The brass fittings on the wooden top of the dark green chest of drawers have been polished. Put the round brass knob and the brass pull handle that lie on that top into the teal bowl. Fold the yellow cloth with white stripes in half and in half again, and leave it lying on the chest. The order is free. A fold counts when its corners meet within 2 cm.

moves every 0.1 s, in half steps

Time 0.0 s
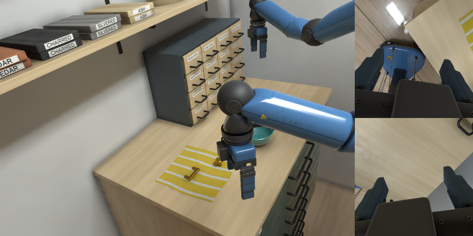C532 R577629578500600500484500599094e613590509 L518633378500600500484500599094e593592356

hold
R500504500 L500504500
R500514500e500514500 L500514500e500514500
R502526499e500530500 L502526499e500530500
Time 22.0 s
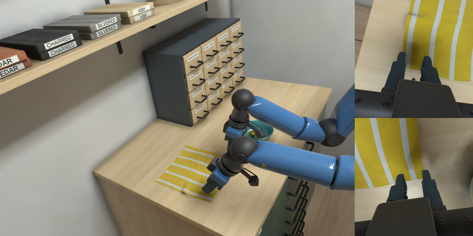C532 R524678459482598505553505585028e606657446 L497677418452583529552500585028e598628367

R494536505498502483500 L488538499
R495538503497500481500 L493540499
R496534502498500488500 L496532500
R500526500499500494493 L500526500500500500493
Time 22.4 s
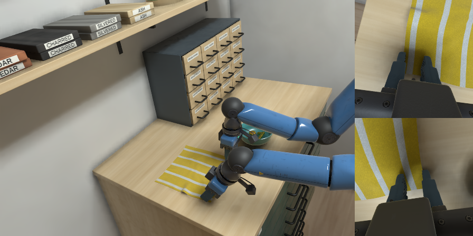C532 R523686460493600504553500585028e602654447 L495684418453583529553500585028e595624367

R501514497 L504514503
R499508494499500498490 L507510505500500500490
R496508493499500498490 L506510508499500498490
R493508495500500500491 L504510507499500498490
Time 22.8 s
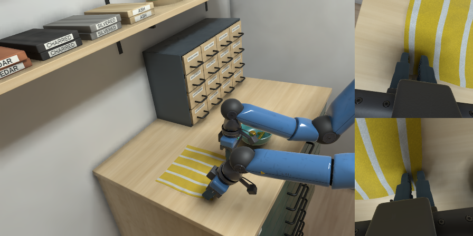C532 R523687459494600503553500585009e601654447 L496685419452583530553500585018e595623368

R493508495500500500495 L505510506499500498491
R494508492 L505510506499500498491
R495508491 L506510508499500498491
R495508494 L505510506499500498495
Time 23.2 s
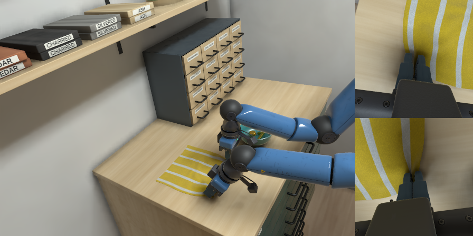C532 R522687457494600503553500585006e600653447 L497685421452583529553501585003e596624368

R495508496 L505510504
hold
hold
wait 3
R505484497502498508500 L510488497503498501500
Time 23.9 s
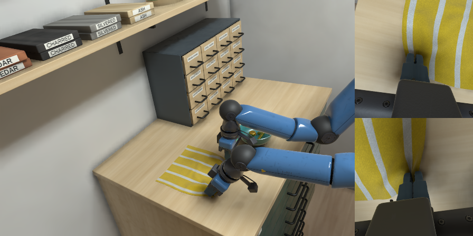C532 R521687457494600503553500585006e600653446 L497685421452583529553501585002e596624369

R511458494502494517500 L520464490505494504500
R516434492505492527495 L528438485505492509500
R522418491506492533500 L538424482506492511500
R528412488508488537500 L546416481507488510500
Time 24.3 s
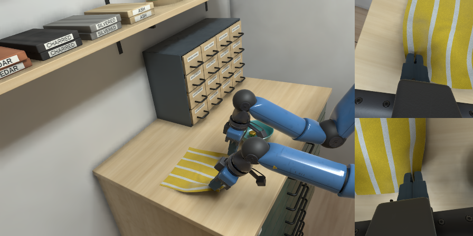C532 R524674456475597506548507587005e607658445 L503673418446579530548500588002e606638365

R528410490508484537500 L550412479510486502500
R529410492509482536500 L552412480512486496500
R529412494512482532500 L553412481512484494500
R527414495513482529500 L555414485514484493500
